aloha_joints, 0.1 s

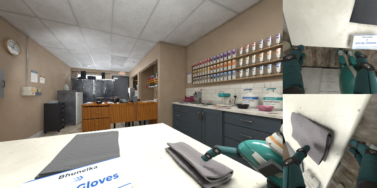R joints 84 104 -117 138 -163 31 78, 361 -345 867, 57 16 -81, -77 -26 -59, 106, tips 0 -62 146, 12 61 147, -12 61 147. L joints 111 81 -74 90 -68 107 -53, 449 331 1183, 0 0 -100, 1 -100 0, 126, tips 0 75 145, 12 -74 147, -12 -74 147. Torso joints 479. Head -20 0. Camera 193 -30 1106, 94 -33 0, -33 -94 0
[1.945, 1.413, -1.298, 1.570, -1.195, 1.869, -0.919, 1.00, 0.000, 0.075, 0.145, 0.012, -0.074, 0.147, -0.012, -0.074, 0.147, 1.472, 1.821, -2.047, 2.415, -2.849, 0.532, 1.359, 0.84, 0.000, -0.062, 0.146, 0.012, 0.061, 0.147, -0.012, 0.061, 0.147, 0.479, -0.341, -0.004]

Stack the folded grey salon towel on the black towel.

[1.946, 1.412, -1.298, 1.570, -1.195, 1.869, -0.918, 1.00, 0.000, 0.075, 0.145, 0.012, -0.074, 0.147, -0.012, -0.074, 0.147, 1.468, 1.818, -2.047, 2.413, -2.857, 0.532, 1.365, 0.84, 0.000, -0.062, 0.146, 0.012, 0.061, 0.147, -0.012, 0.061, 0.147, 0.479, -0.341, -0.004]
